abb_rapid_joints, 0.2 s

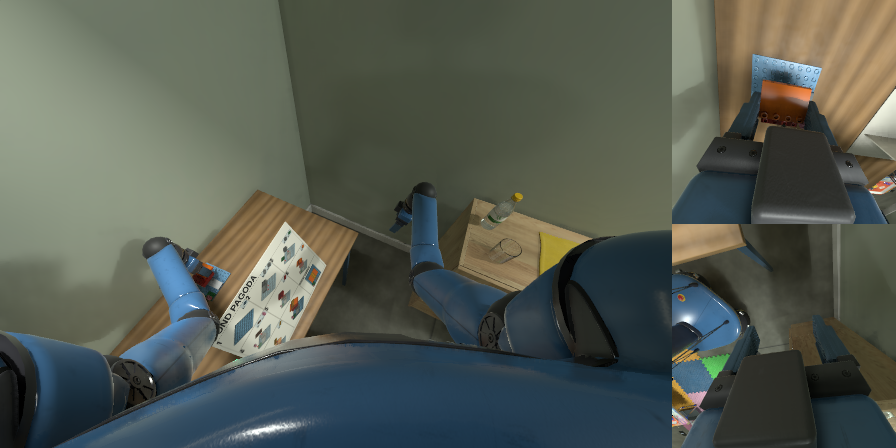R joints 19 23 69 11 -88 -73, 572 -340 888, 12 16 -98, 81 -59 0, 78. L joints 34 19 69 4 -87 -65, 484 471 858, 7 -5 -100, -51 -86 0, 62. Torso joints 793. Base. Camera 98 -10 1704, 52 -7 -85, -14 -99 0
T_ROB_R: MoveAbsJ [19.1,22.6,68.8,11.2,-87.7,-72.8], vmax, fine, tool0;
T_ROB_R: g_MoveTo 77.6;
T_ROB_L: MoveAbsJ [34.3,19.2,69.3,4.4,-86.7,-65.3], vmax, fine, tool0;
T_ROB_L: g_MoveTo 62.3;
Set_torso [792.8];
Set_base [0.0,0.0,0.0];

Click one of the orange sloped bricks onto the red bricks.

T_ROB_L: MoveAbsJ [34.1,19.3,68.7,4.4,-86.2,-65.1], vmax, fine, tool0;
T_ROB_L: g_MoveTo 49.4;
